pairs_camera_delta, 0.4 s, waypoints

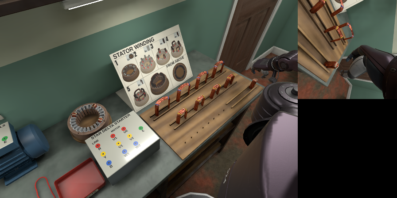R 542 -122 846, 40 39 83, -59 -58 56, 20, tips 12 17 105, 13 62 105, 5 37 62, -8 34 55, -18 33 50. Base. Camera 674, -4 -67 -74

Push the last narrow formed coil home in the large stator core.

position x=+5 y=+29 z=+40 rotation rx=+0.6 ry=-1.8 rz=-1.9 thumb thumb_x=+0 thumb_y=+0 thumb_z=+0 index index_x=+0 index_y=+0 index_z=+0 middle middle_x=+1 middle_y=+0 middle_z=+0 ring ring_x=+0 ring_y=+0 ring_z=+0 little little_x=+0 little_y=+0 little_z=-1 | base forward=+0 left=+0 turn_left=+0.0
